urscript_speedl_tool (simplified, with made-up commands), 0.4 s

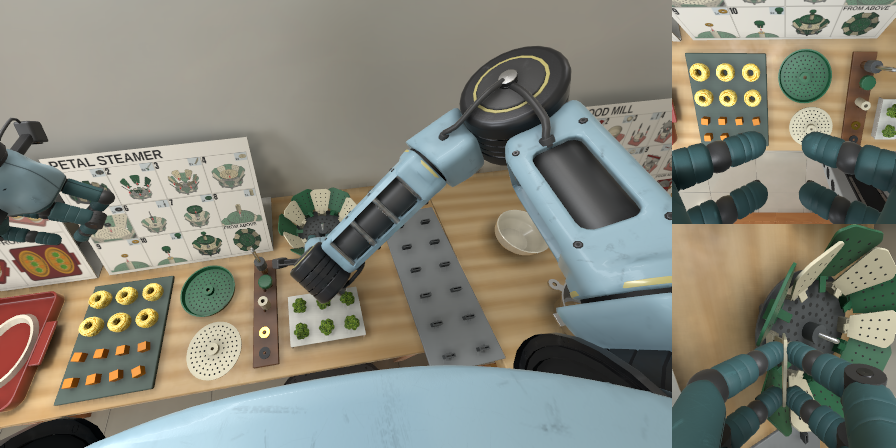R -30 541 270, -4 83 56, -8 -56 82, 0, tips 19 -6 131, 19 8 131, -19 7 130, -19 -7 130. L -365 323 193, 0 100 0, 99 0 15, 20, tips 19 18 109, 19 -18 109, -19 -18 109, -19 18 109. Base. Head -9 57. Camera 644, 0 84 54, 100 0 0

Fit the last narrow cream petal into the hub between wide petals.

right: speedl(in_tool([0.000, -0.006, 0.007, 0.00, 0.00, 0.00]), a=5)
right: rq_move(255)
right: set_thumb([0.000, 0.000, 0.000])
right: set_index([0.000, 0.000, 0.000])
right: set_middle([0.000, 0.000, 0.000])
right: set_ring([0.000, 0.000, 0.000])
left: speedl(in_tool([0.000, 0.000, 0.000, 0.00, 0.00, 0.00]), a=5)
left: rq_move(210)
left: set_thumb([0.000, 0.000, 0.000])
left: set_index([0.000, 0.000, 0.000])
left: set_middle([0.000, 0.000, 0.000])
left: set_ring([0.000, 0.000, 0.000])
set_base([0.000, 0.000, 0.000])
set_head([0.00, 0.00])
